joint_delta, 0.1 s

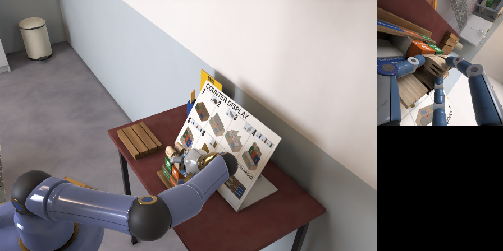R joints 73 77 74 92 -17 64 -88, 521 -48 940, 8 83 -55, 13 54 83, 37, tips 0 -39 146, 21 7 150, -17 6 151. Torso joints 536. Base. Camera -109 -731 1812, 55 57 -61, 72 -69 1

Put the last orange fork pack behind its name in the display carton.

R499500500499500500500498i500500500m501498497 B500500500
